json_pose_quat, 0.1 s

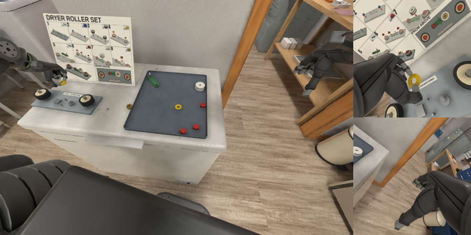R 498 -211 1092, 0 0 -100, 100 0 0, 81, tips 13 -10 103, 18 89 104, 3 89 105, -11 90 102, -24 88 86. L 411 637 944, -9 -3 -100, -97 -23 9, 13, tips 14 -20 91, 14 -56 92, 5 -36 59, -9 -34 53, -18 -34 48. Base. Camera 122 23 1318, 56 18 -81, 30 -95 0
{"right": {"position": [0.498, -0.211, 1.092], "rotation": [0.000, -0.707, -0.707, 0.001], "gripper": 0.081, "thumb": [0.013, -0.010, 0.103], "index": [0.018, 0.089, 0.104], "middle": [0.003, 0.089, 0.105], "ring": [-0.011, 0.090, 0.102], "little": [-0.024, 0.088, 0.086]}, "left": {"position": [0.411, 0.637, 0.944], "rotation": [0.040, 0.782, -0.621, -0.025], "gripper": 0.013, "thumb": [0.014, -0.020, 0.091], "index": [0.014, -0.056, 0.092], "middle": [0.005, -0.036, 0.059], "ring": [-0.009, -0.034, 0.053], "little": [-0.018, -0.034, 0.048]}, "base": [0.000, 0.000, 0.000]}

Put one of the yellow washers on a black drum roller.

{"right": {"rotation": [0.001, -0.707, -0.707, 0.001]}, "left": {"position": [0.386, 0.709, 0.937], "rotation": [0.039, 0.798, -0.600, -0.027], "gripper": 0.011, "thumb": [0.014, -0.022, 0.090], "index": [0.014, -0.054, 0.091], "ring": [-0.009, -0.035, 0.052]}}
